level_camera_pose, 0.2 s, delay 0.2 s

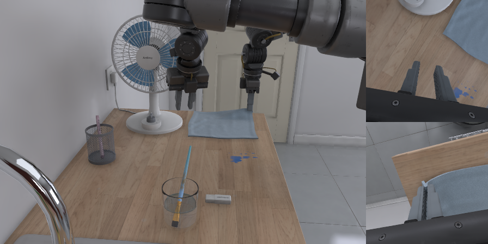R 260 463 1272, 0 100 0, -10 0 -99, 5. L 5 349 979, -9 94 33, 97 0 25, 26. Camera 507, 0 38 92, 100 0 0
R565616568500600500490500401005 L501587495491594533597500525026

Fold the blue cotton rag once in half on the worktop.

R565614567499600501490501401007
